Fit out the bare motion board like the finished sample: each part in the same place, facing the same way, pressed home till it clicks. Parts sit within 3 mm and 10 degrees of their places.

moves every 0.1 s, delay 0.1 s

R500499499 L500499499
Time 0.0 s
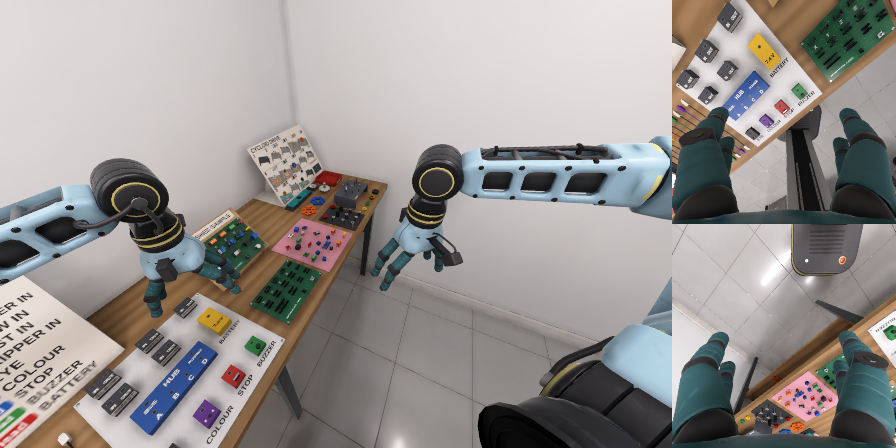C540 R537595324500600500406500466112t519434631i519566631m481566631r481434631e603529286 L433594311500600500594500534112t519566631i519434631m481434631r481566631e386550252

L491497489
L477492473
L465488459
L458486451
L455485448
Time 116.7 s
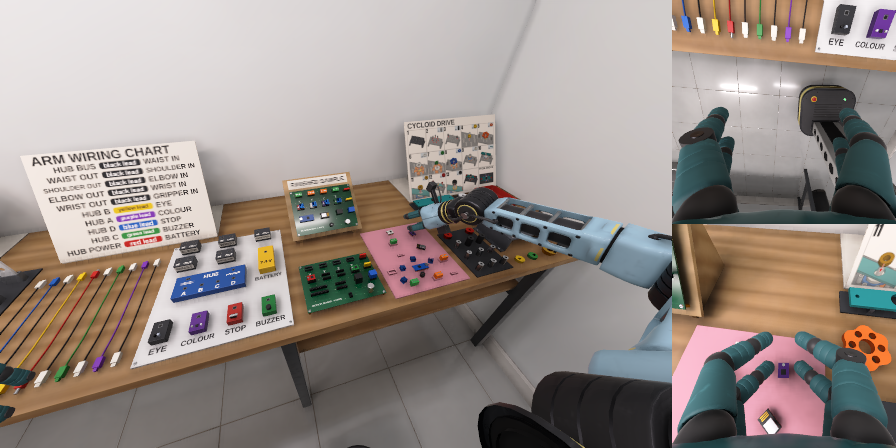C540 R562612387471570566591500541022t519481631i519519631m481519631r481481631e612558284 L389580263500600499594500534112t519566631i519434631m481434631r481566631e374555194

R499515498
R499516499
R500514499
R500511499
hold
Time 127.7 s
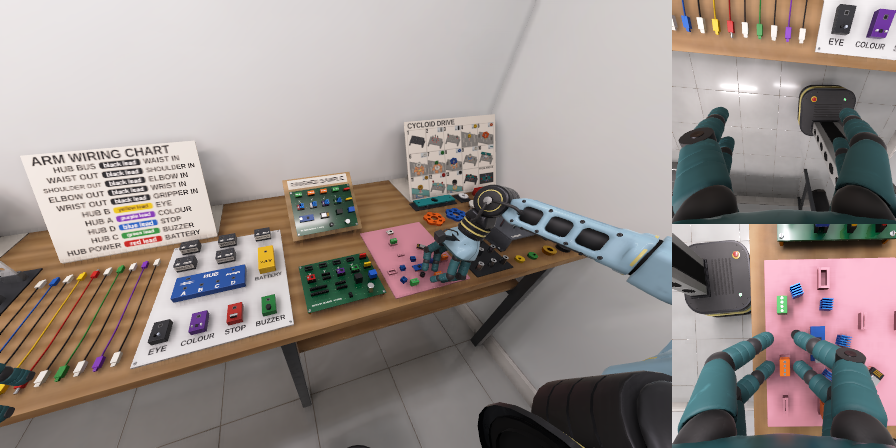C540 R564619340464593490474500597020t519482631i519518631m481518631r481482631e616560276 L389580263500600499594500534112t519566631i519434631m481434631r481566631e374555194

hold
Rt500505500i500496500m500495500r500505500
hold
Rt500505500m500495500r500505500
Rt500505500i500496500m500495500r500505500
Rt500505500i500496500m500495500r500505500
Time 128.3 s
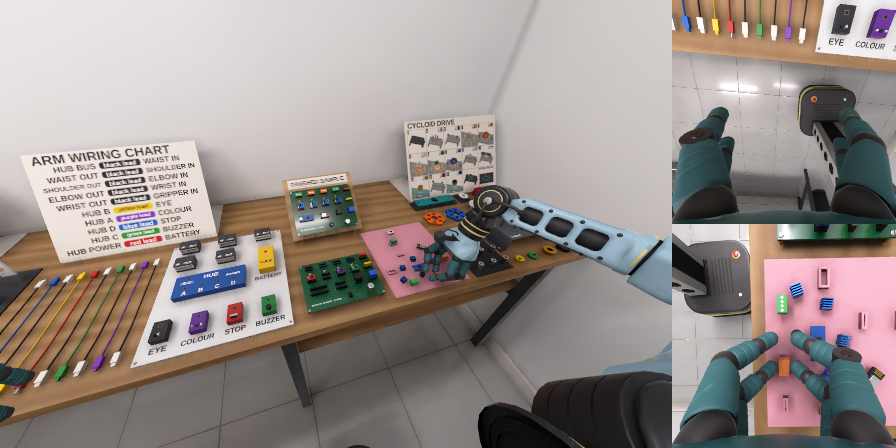C540 R564619340464593490474500597010t519488631i519514631m481514631r481487631e616560276 L389580263500600499594500534112t519566631i519434631m481434631r481566631e374555194

Rt500505500m500497500r500505500
Rt500505500i500496501m500500499r500500499
Rt500505500i500496500m500500499r500500499
R500498500i500496500
R500485500i500495500
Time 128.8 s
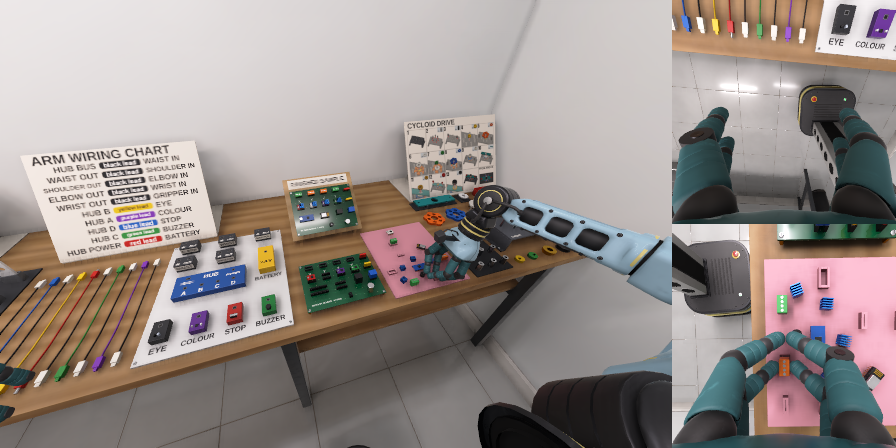C540 R564619340464593490474500597000t519495631i519509631m481514631r481487631e616560276 L389580263500600499594500534112t519566631i519434631m481434631r481566631e374555194

R497471500t500503498i500495498m500494498r500506498
R481464502t500513493i500481490m500480491r500520491
R463465505t500508496i500488494m500487495r500513495
R444474509t500503499i500497498m500496498r500504498
R431483511t500502499e475484542
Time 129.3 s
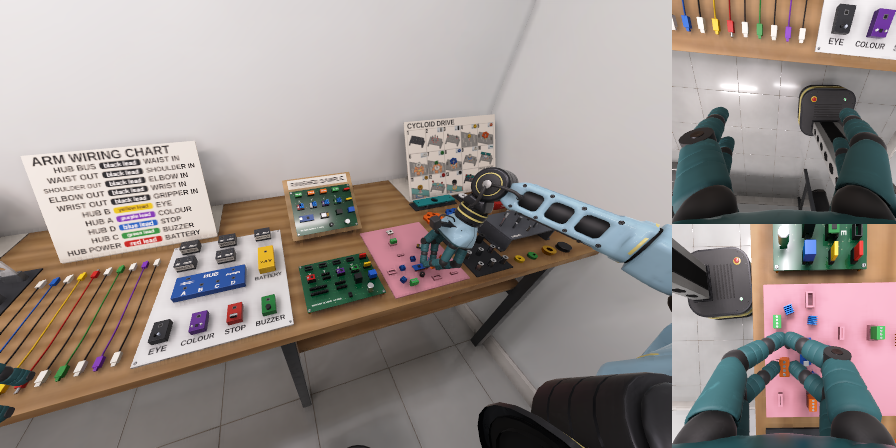C540 R555607342465593491474500597000t519496631i519507631m481512631r481489631e613558281 L389580263500600499594500534112t519566631i519434631m481434631r481566631e374555194

R424491511t500502499i500497498e469481546
R421495511t500502499
R420498511
R420500512
R420503512
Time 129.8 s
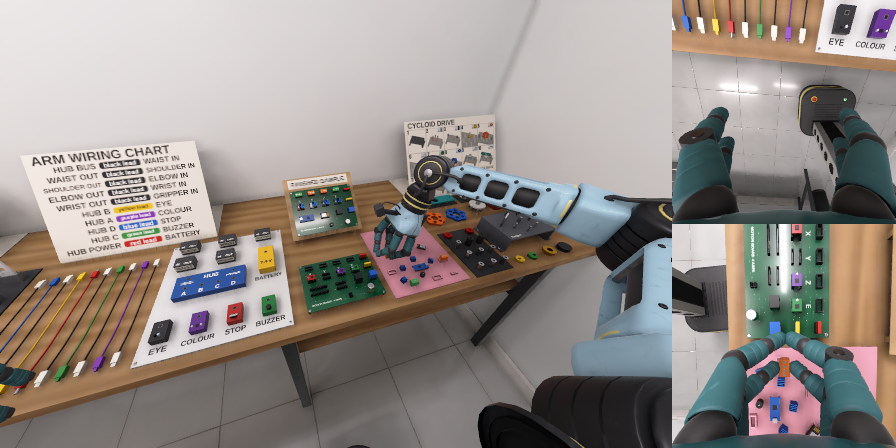C540 R521605348465593490474501597000t519495631i519508631m481513631r481488630e599551300 L389580262500600499594500534112t519566631i519434631m481434631r481566631e374555194

R421505512501499502500i500497499m500495499e442490540
R431511510t500501499
R445516507
R465521504
R482522502501501501500t500502499m500495498
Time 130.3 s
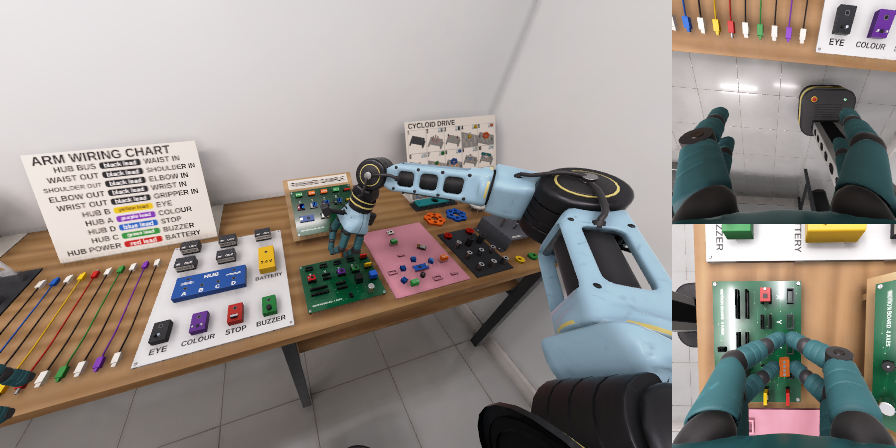C540 R499610352465593489473501596000t519495630i519508631m481513631r481488630e580549313 L390580262500600499594500534112t519566631i519434631m481434631r481566631e374555194

R494517500
R499509500
Rr500505499
hold
hold
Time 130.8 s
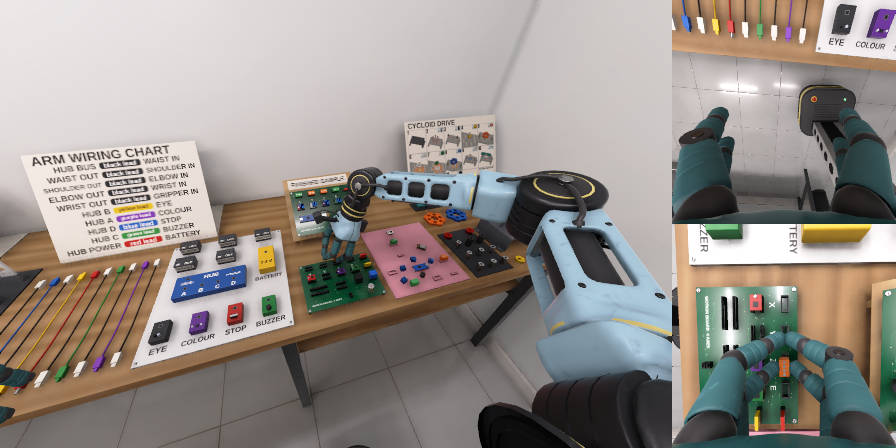C540 R497614352464593490474500596000t519495630i519508631m481512631r481488631e578551314 L389580262500600499594500534112t519566631i519434631m481434631r481566631e374555194

hold
Ri500496498
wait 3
Ri500497499
hold
R500500500499499500500
R500501500497499499500
R500504500
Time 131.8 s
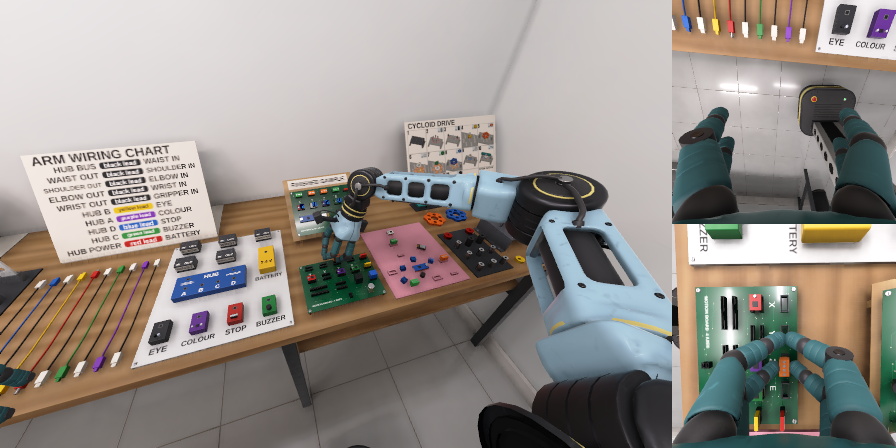C540 R497614352464593489473501596000t519495630i519508630m481513631r481488631e578551314 L389580262500600499594500534112t519566631i519434631m481434631r481566631e374555194

R501506500
R501507500
R501506499
R501504499
hold
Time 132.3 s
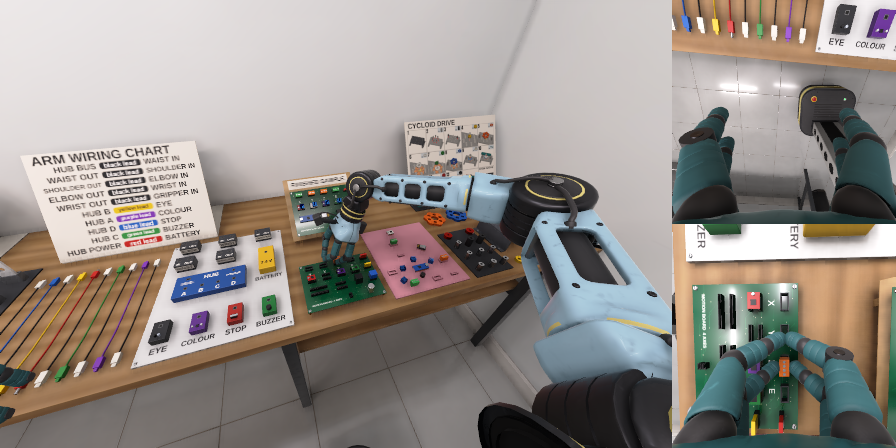C540 R497617352465593487473503596000t519495630i519508630m481513631r481488631e577552315 L389580262500600499594500534112t519566631i519434631m481434631r481566631e374555194

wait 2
Rt500501500i500497499r500504499
Rt500496500i500502500m500499499r500501499
Rt500490501i500507501m500503500r500496500
Rt500489500i500509500m500505500r500495500
Rr500495500
Ri500504500
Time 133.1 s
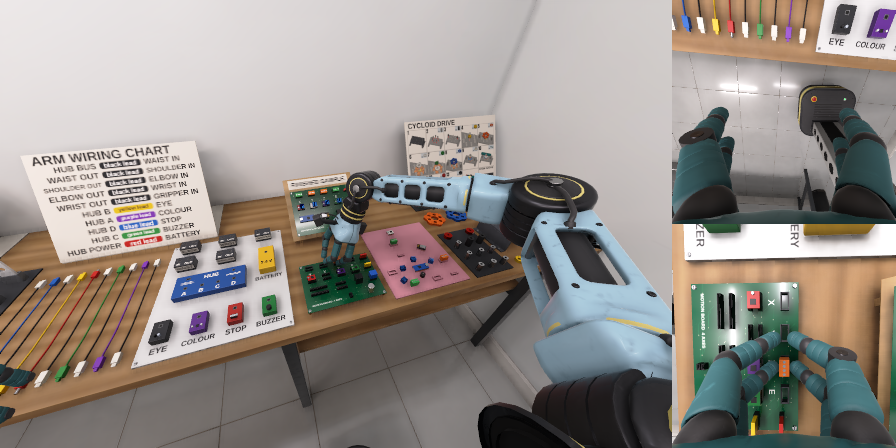C540 R497617352465593487473503596012t519486631i519514631m481516631r481485631e577552315 L389580262500600499594500534112t519566631i519434631m481434631r481566631e374555194

Rt500498500r500499500
hold
R501493499
R501479499
R512470496
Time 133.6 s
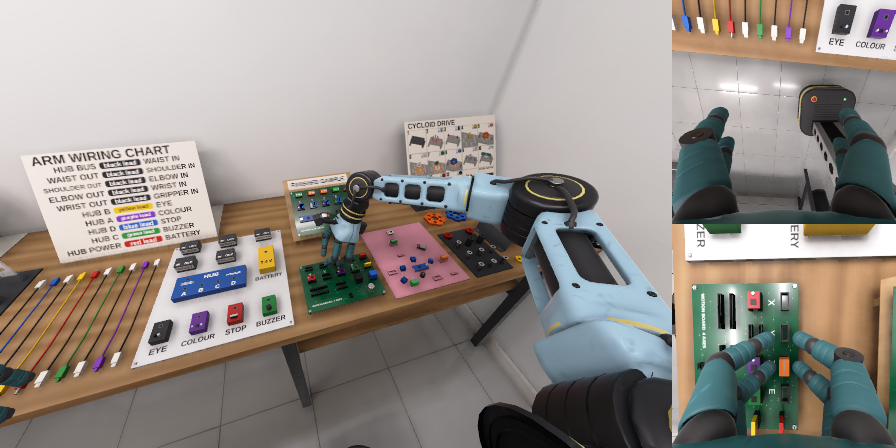C540 R497614352465593488473503596018t519483631i519517631m481518631r481483631e577551314 L389580262500600499594500534112t519566631i519434631m481434631r481566631e374555194

R533471488
R555478481501500500500
R570486476e560501463
R577493474501501500500e562507455
R578498473e558512450
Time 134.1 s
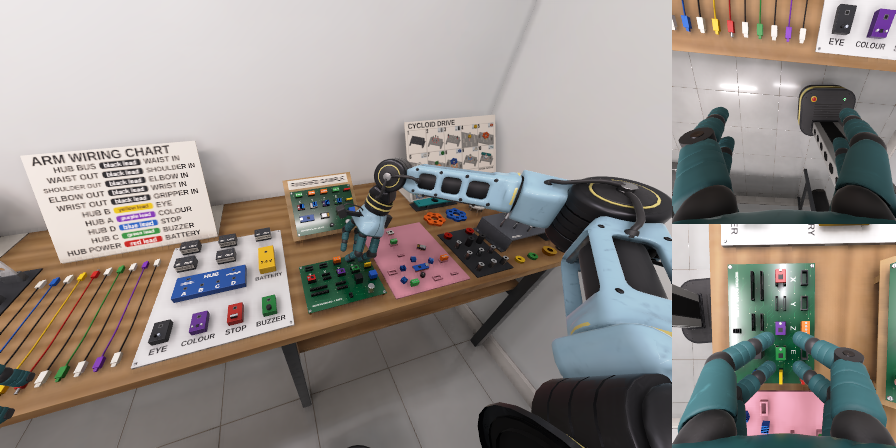C540 R519606345464593490474500597018t519483631i519517631m481518631r481483631e595550303 L389580262500600499594500534112t519566631i519434631m481434631r481566631e374555194

R578502472e554518445
R577505472500500500500e547521442
R567510475
R547520482
R527524489
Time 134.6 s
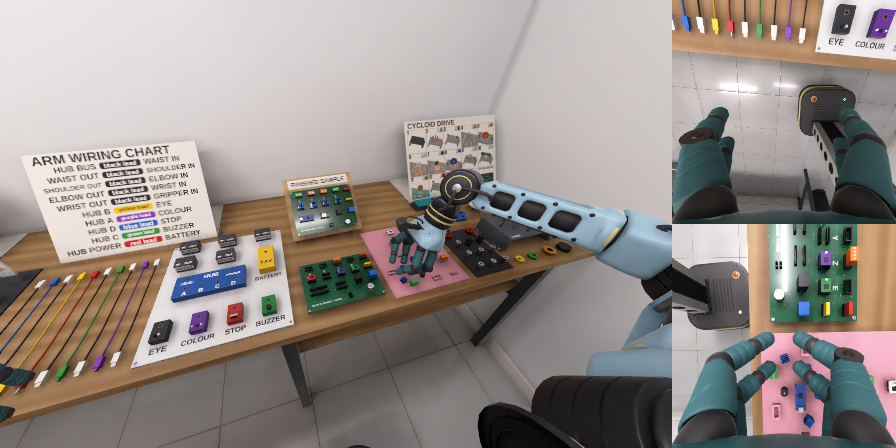C540 R544610335463593491474499597018t519483631i519517631m481518631r481483631e613557282 L389580263500600500594500534112t519566631i519434631m481434631r481566631e374555194

hold
R505510498
hold
hold
hold
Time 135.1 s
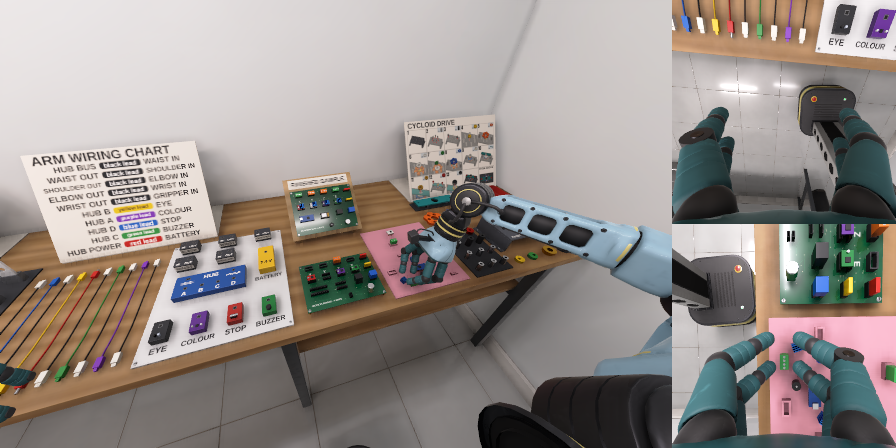C540 R547614335464593490474500597018t519483631i519517631m481518631r481483631e614558280 L389580263500600499594500534112t519566631i519434631m481434631r481566631e374555194

hold
R499502499500501500500
R499506499
R499510499
R500512499
R500511499
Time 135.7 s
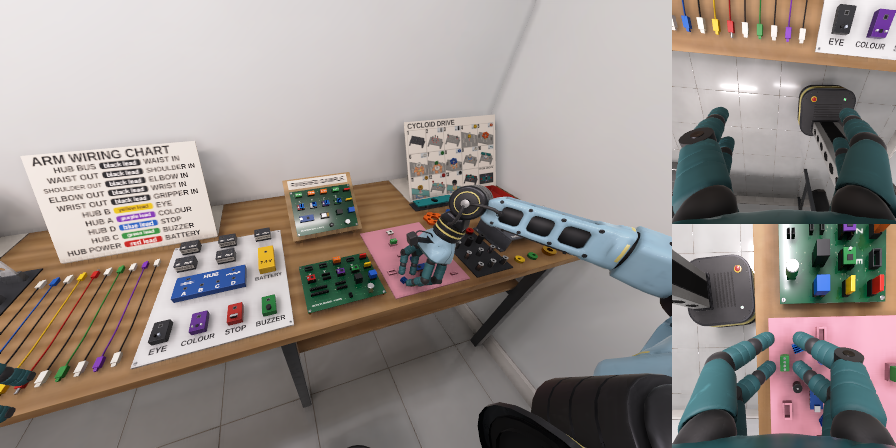C540 R546616335464593490475500597018t519483631i519517631m481518631r481483631e614559280 L389580263500600499594500534112t519566631i519434631m481434631r481566631e374555194

R500509499
hold
hold
R501501499
hold
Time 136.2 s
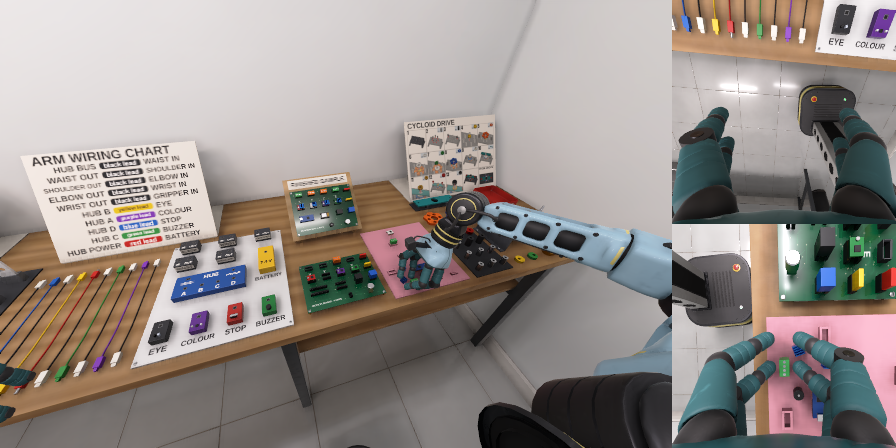C540 R546619335464593490475500597018t519483631i519517631m481518631r481483631e614559281 L389580263500600499594500534112t519566631i519434631m481434631r481566631e374555194

hold
hold
Rt500504500i500495500m500495500r500505500
hold
Rt500504500r500505500
Rt500504500i500495500m500495500r500505500
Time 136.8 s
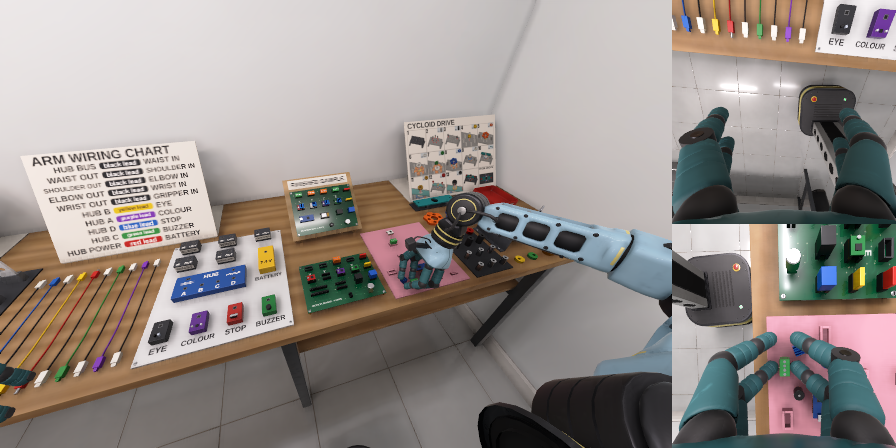C540 R546619335464593490475500597010t519487631i519512631m481514631r481487631e614559280 L389580263500600499594500534112t519566631i519434631m481434631r481566631e374555194

Rt500504500i500495500m500495500r500505500
Rt500504500i500495500m500500499r500500499
Rt500504500i500495500m500501499r500500499
Rt500504500i500495500
Rt500504500
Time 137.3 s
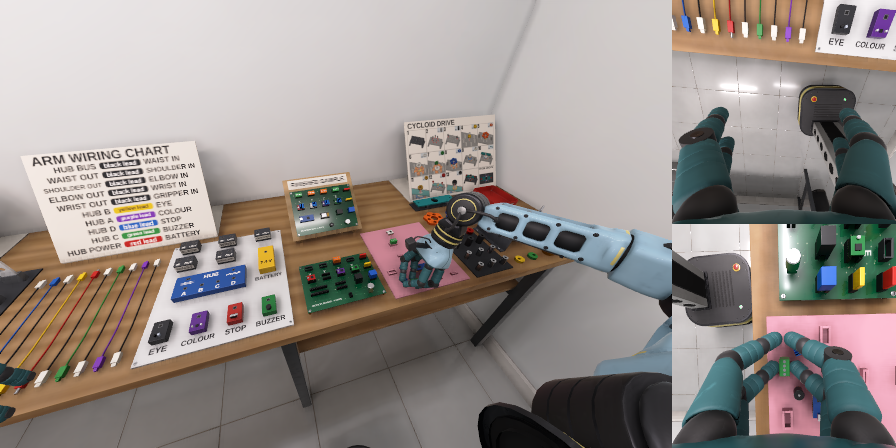C540 R546619335464593490475500597000t519492631i519507631m481514631r481487631e614559280 L389580263500600499594500534112t519566631i519434631m481434631r481566631e374555194

Rt500502499i500496498m500496499r500504499
R500497499t500511494i500482490m500481492r500519492
R500484500t500506497i500489494m500488496r500511496
R497470500t500501499i500497498m500496499r500503499
R481463503r500503499
R461465505
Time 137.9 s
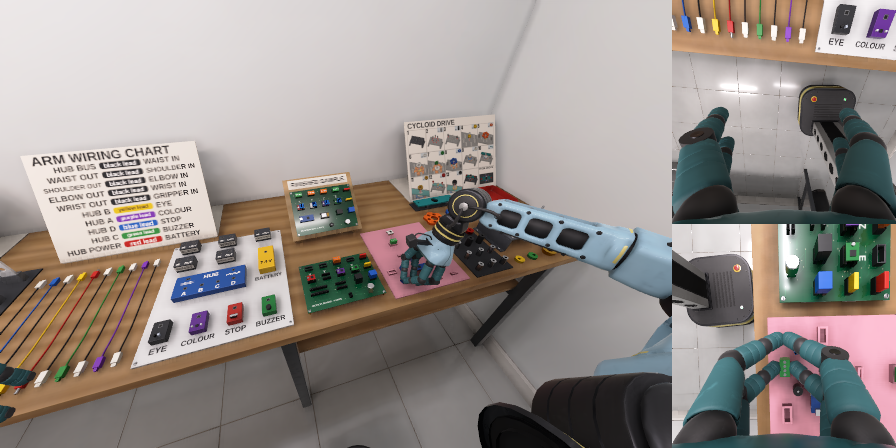C540 R546614335464593491475500597000t519493630i519505631m481513631r481489631e613558281 L389580263500600499594500534112t519566631i519434631m481434631r481566631e374555194

R441474509t500501499e472480542
R428484511e464478549
R422491512
R420495511
R418498511
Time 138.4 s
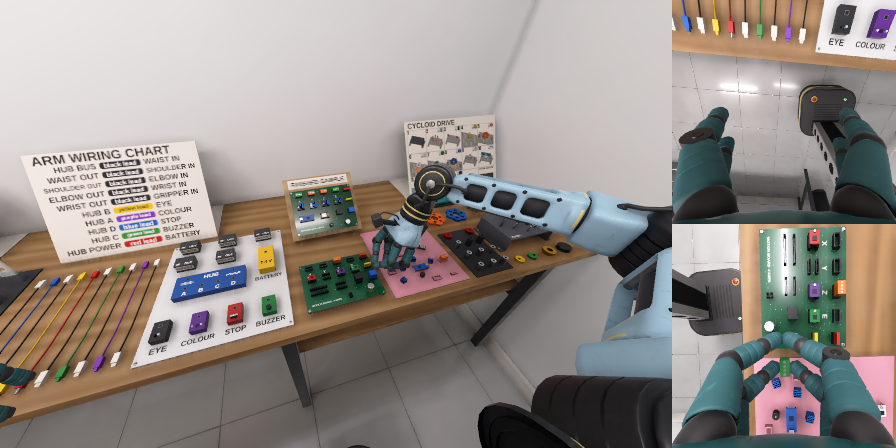C540 R522605339465593490475501597000t519492630i519505630m481513631r481488631e599550300 L389580263500600499594500534112t519566631i519434631m481434631r481566631e374555194

R418501511501499502500
R417503511e434492537
R419505511e431494531
R429510510t500502500e435498524
R443516507
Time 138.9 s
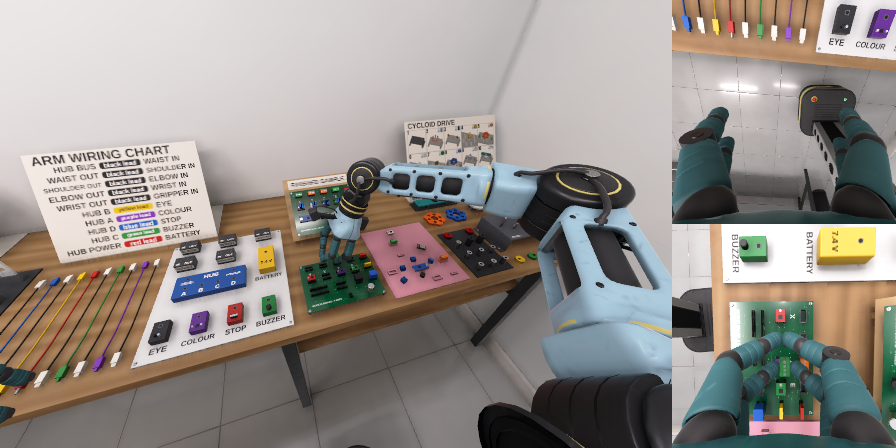C540 R487606345465593489474501596000t519492630i519505630m481513631r481488631e574547315 L390580262500600499594500534112t519566631i519434631m481434631r481566631e374555194

R464521504501500501500
R481522502
R494517501t500502499
hold
hold
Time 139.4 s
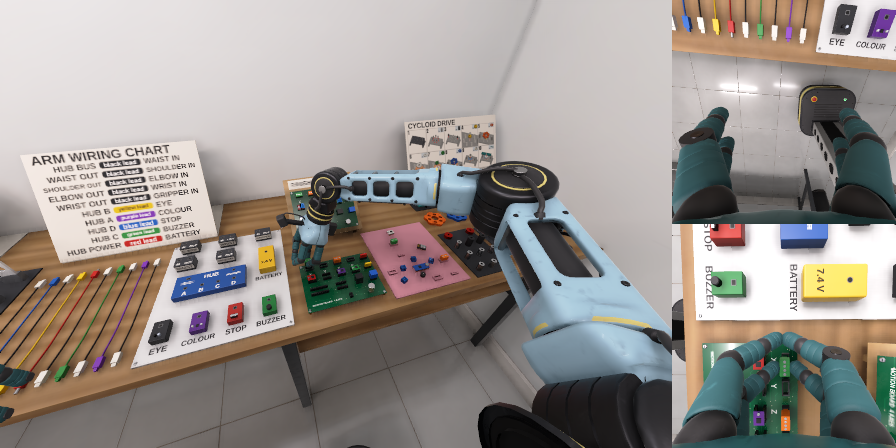C540 R477613347464593490473501596000t519492630i519505630m481513631r481488631e564549318 L390580262500600499594500534112t519566631i519434631m481434631r481566631e374555194

R501501499
hold
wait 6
R501501500
R501502500500501499500
R502504500
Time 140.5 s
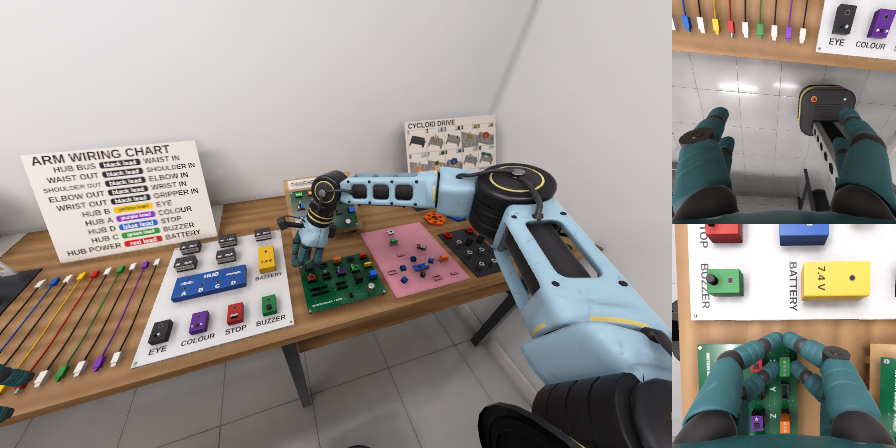C540 R477614347464593490474500596000t519492630i519505630m481513631r481488631e564550318 L390580262500600499594500534112t519566631i519434631m481434631r481566631e374555194

R502505499
R501506499
R501506499
hold
R501503500
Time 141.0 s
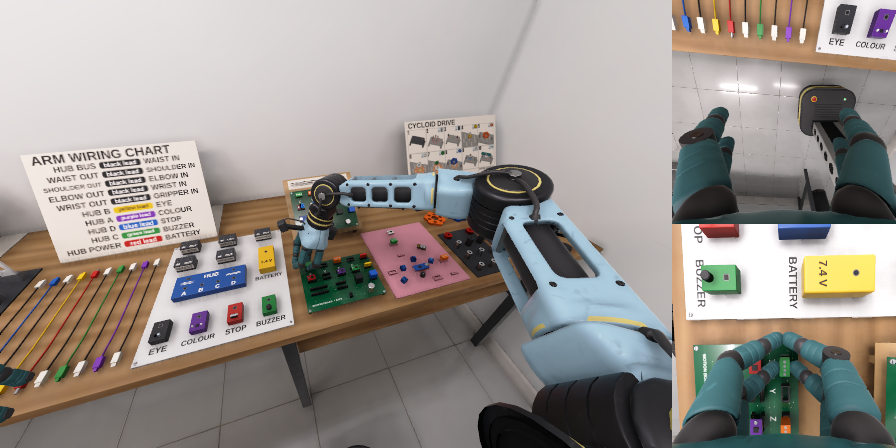C540 R477616347465593490474501597000t519492630i519505630m481513631r481488631e564551318 L390580262500600499594500534112t519566631i519434631m481434631r481566631e374555194

hold
hold
hold
Rt500501500i500498499m500497499r500503499
Rt500497500i500504500m500500499r500499499
Rt500492501i500510501m500503500r500495500
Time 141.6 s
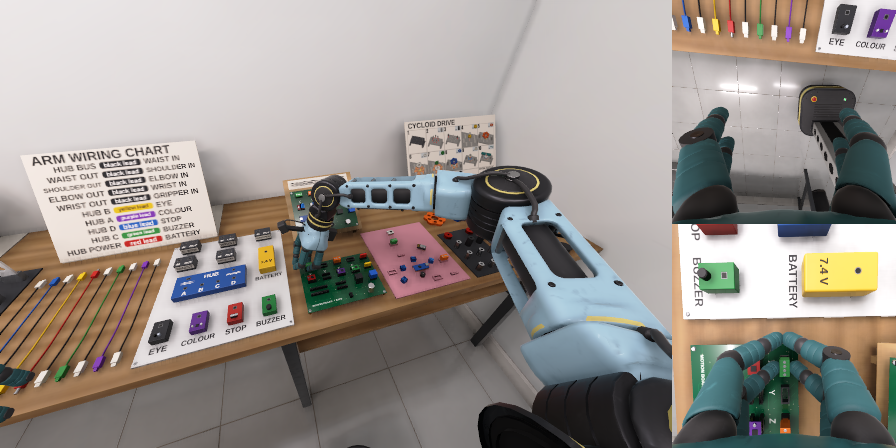C540 R477617347465593490474501597000t519491630i519507630m481513631r481487631e564551318 L389580262500600499594500534112t519566631i519434631m481434631r481566631e374555194

Rt500490500i500512500m500505500r500494500
Ri500509501
R501499499t500496500
hold
Ri500501500
R501492499500501501500
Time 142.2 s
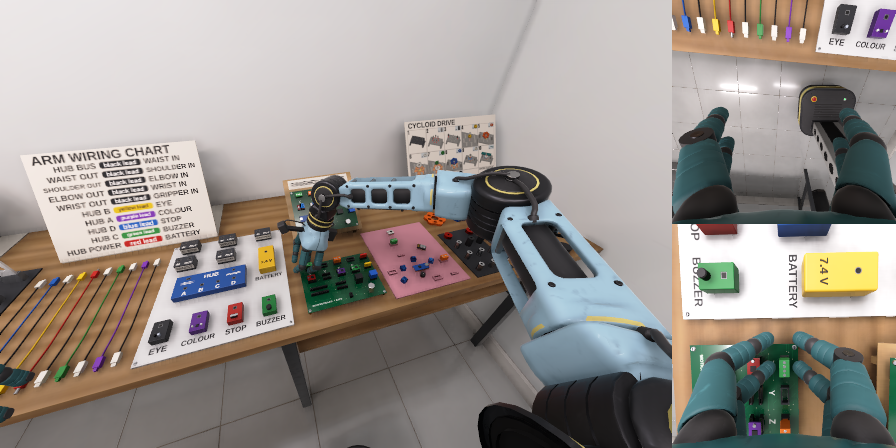C540 R477617347465593490474501597019t519482631i519517631m481518631r481482631e564551318 L390580262500600499594500534112t519566631i519434631m481434631r481566631e374555194

R501479500500503501500
R511471499500508501500
R528471499500515502500
R545478499500522502500
R556486499499527503500e557491478
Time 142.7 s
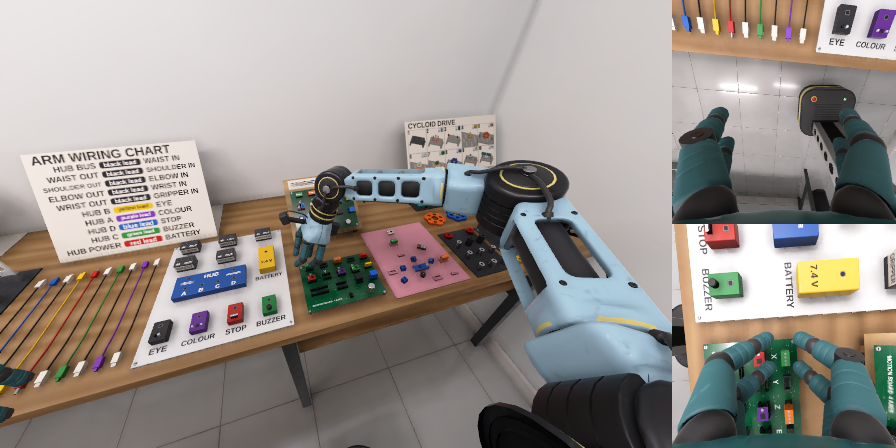C540 R482609347463593494485500599019t519482631i519517631m481518631r481482631e573547315 L390580262500600499594500534112t519566631i519434631m481434631r481566631e375555194

R561491499499530503500
R561494498499532503500
R561496498500534503500
R560497498500535503500
R560499498501536503500
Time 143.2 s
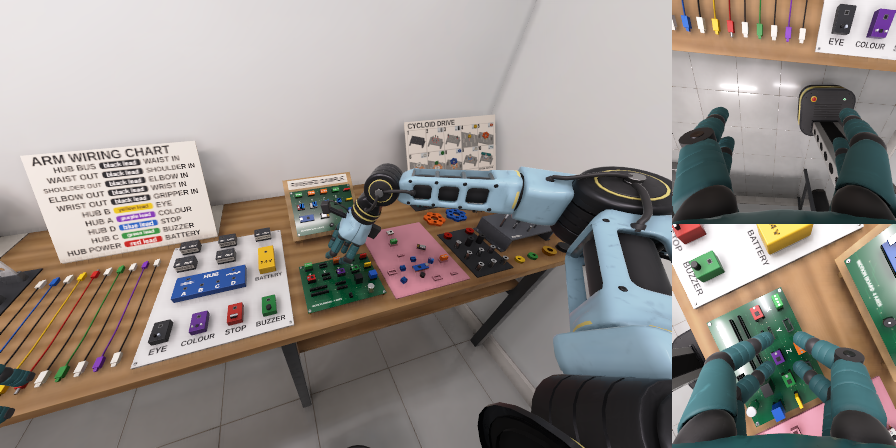C540 R505606347460591512527500596019t519482631i519518631m481518631r481482631e596547302 L389580262500600499594500534112t519566631i519434631m481434631r481566631e374555194

R559500498501536503500
R560501498501536503500
R560502498502535502500
R562503497502535502500
R563503497502534501500
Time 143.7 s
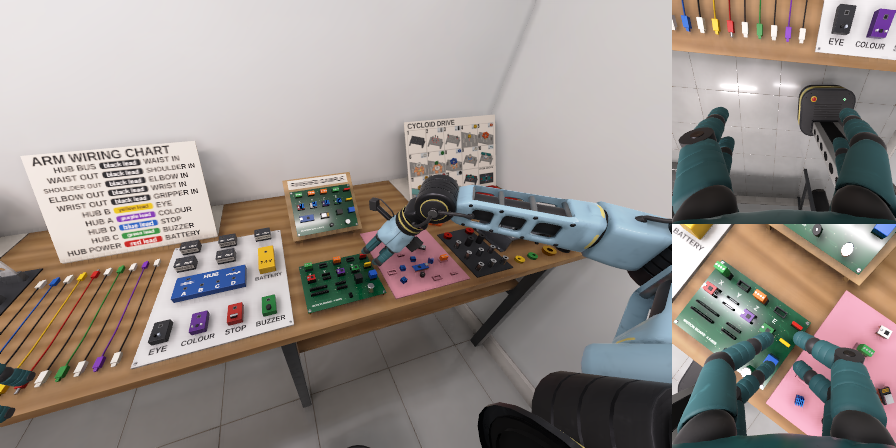C540 R529606347466588532569500572019t519482631i519518631m481518631r481482631e612556284 L389580263500600499594500534112t519566631i519434631m481434631r481566631e374555194

R565504496502532501500
R565505496502530501500e517528449
R556511496502525500500
R538520497501519500500
R520523498
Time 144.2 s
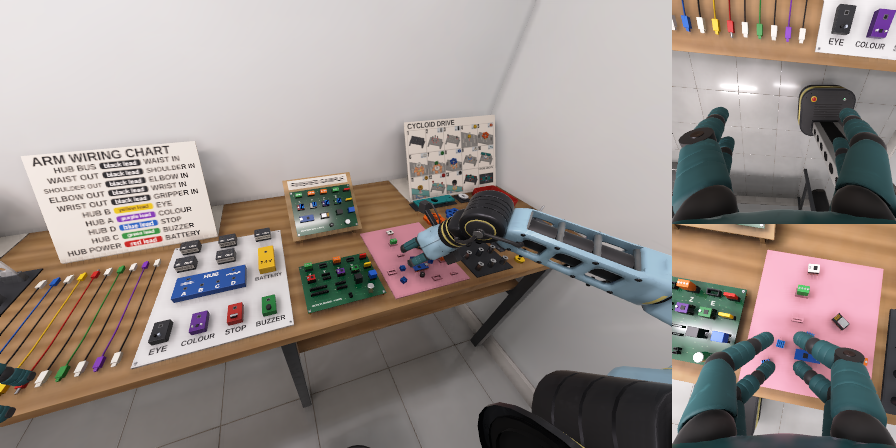C540 R553608346480586546592501539019t519482631i519518631m481518631r481482631e618566266 L389580263500600499594500534112t519566631i519434631m481434631r481566631e374555194

R509517499500506499500
hold
hold
hold
hold
